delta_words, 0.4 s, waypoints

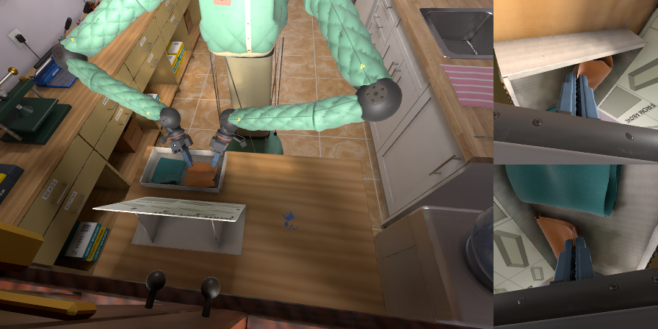R -289 826 524, 29 76 -58, 9 58 81, 3. L -184 823 518, -41 77 -50, -10 -58 -81, 3. Base. Camera 868, -4 85 53, 100 5 0

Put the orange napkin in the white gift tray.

R right 1 down 17 away 15 tipnear 1 close 3 L right 3 down 18 away 15 tipnear 2 close 3 B500499500
